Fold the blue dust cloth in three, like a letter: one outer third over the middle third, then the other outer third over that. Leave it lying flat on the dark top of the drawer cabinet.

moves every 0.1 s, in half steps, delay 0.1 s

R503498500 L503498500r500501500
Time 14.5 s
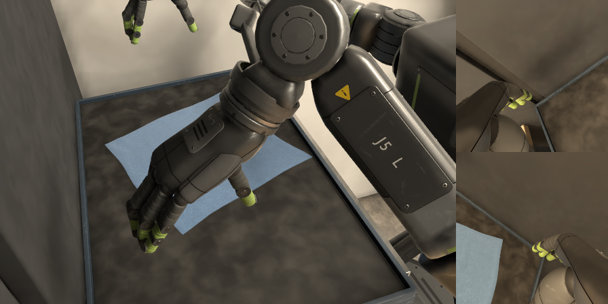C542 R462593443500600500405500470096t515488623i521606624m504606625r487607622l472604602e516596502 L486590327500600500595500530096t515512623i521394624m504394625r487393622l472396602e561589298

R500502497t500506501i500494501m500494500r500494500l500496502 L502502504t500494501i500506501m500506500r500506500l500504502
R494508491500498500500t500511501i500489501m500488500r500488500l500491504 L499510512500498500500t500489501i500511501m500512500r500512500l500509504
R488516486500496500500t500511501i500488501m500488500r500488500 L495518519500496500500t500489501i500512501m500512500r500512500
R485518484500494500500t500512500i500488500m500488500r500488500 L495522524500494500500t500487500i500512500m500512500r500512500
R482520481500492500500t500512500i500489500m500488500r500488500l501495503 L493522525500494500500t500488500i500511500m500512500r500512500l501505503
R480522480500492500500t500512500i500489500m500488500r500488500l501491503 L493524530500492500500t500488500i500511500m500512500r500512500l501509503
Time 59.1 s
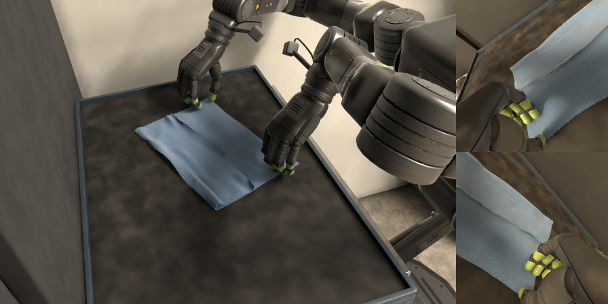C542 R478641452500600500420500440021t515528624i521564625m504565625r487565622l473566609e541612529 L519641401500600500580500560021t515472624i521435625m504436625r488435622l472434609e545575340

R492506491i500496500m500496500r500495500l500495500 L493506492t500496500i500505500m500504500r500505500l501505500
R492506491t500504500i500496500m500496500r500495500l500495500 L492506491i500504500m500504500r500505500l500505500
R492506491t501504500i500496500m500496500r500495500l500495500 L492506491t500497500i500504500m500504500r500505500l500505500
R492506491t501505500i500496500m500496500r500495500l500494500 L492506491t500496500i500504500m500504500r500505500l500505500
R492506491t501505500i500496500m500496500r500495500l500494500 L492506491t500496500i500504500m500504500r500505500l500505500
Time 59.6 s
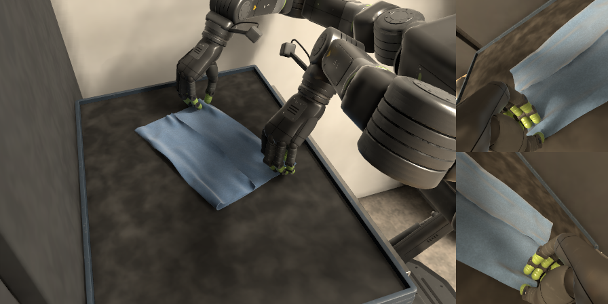C542 R477641451500600500420500440012t514532624i521559625m504559625r487558622l473560609e539613527 L517641400500600500580500560012t515468624i521442625m504441625r488442622l472441609e545575338

R492506494t500505500i500496500m500496500r500495500l500494500 L492506491t500496500i500504500m500504500r500505500l500505500
R492506494t500505500i500496500m500496500r500495500l500494500 L493506492t500495500i500504500m500504500r500505500l500505500
Rt500501500i500495500m500495500r500495500l500494500 Li500504500m500504500r500505500l500505500
R498508496i500494500m500495500r500494500 Lt500495500i500504500m500504500r500506500l500505500
Ri500493499m500494499 L498506496t501494500i500504500m500504501
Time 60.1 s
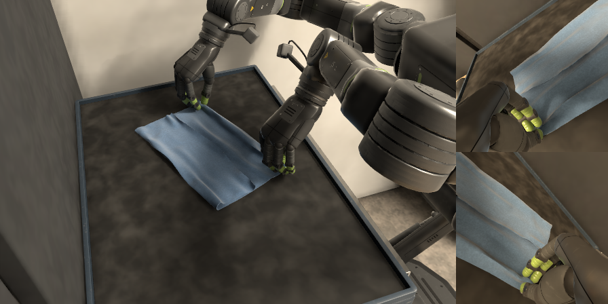C542 R475640450500600500420500440006t515534625i521555626m504554626r487551622l472551610e537613526 L516641399500600500580500560001t514464625i521448625m504448625r488449622l472449609e545575337

Ri500492498m500494499 Lt501498500i500504500m500504501
Rt501505499i500495498m500496499 Li500505499m500504500
Rt502518495i499490496m500497498 Lt502483494i499508497m500503498
Rt504531488i497483493m501494496 Lt504469487i498514494m501506496
Rt506540480i497477489m501492494 Lt505460479i498519490m501508494
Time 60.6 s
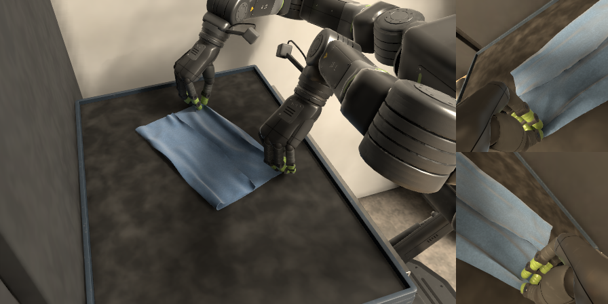C542 R475641450500600500420500440000t514538624i523549625m504550625r487547622l472549610e537613526 L516640399500600500580500560000t514463625i520452625m504452625r488453622l472451609e545575337

Rt505535482i496481491m501491495 Lt506461480m501508495
Rt505535482m500489495
R498504499i496481490 L501504496
R494492498 L498492493
R489476494501500498500i497479490 L491476488499500502500
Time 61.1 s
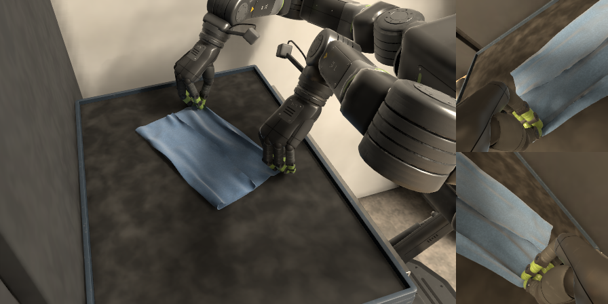C542 R475640450500600500420500440000t513541623i522549625m501550625r487547622l472549610e537613526 L516640399500600500580500560000t514459624i521451625m505450625r488453622l472451609e545575337

R481462485 L482462481
R476456479 L475458476
R482468484t506533482i496479489m504489494 L481470478
R493484492m504488494
R500494500 L501494498
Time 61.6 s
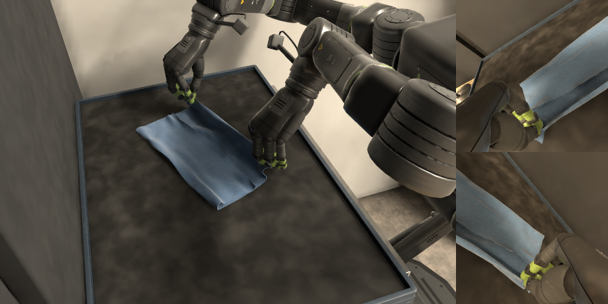C542 R471634446501600500420501440000t515543623i523550625m507552626r487547622l472549610e531613521 L511633395500600500580500560000t513457624i521451625m505449626r488453622l472451609e547573334

hold
L503498500m499511494
hold
hold
Lt508472484
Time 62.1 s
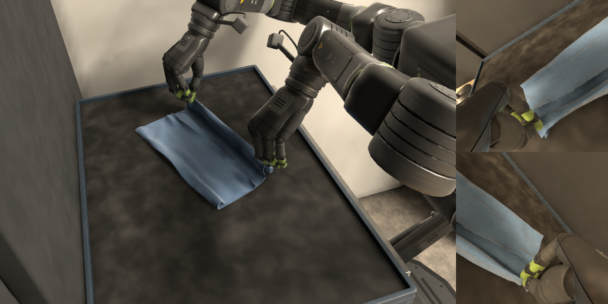C542 R470634447500600500420500440000t515543623i523550625m509552627r487547622l472549610e531613521 L511633395500600500580501560000t512451622i521453624m502452625r488453622l472451609e547573334

R494492491 L493492492
R477478477 L473480477m503509495
R459472464499500502500 L452474461501500498500t504494498i499504498m502502499r500496500l500496500
R450482457 L442484451t504493498
R451500458 L442502451t505487495i499508497m501504498e503510477
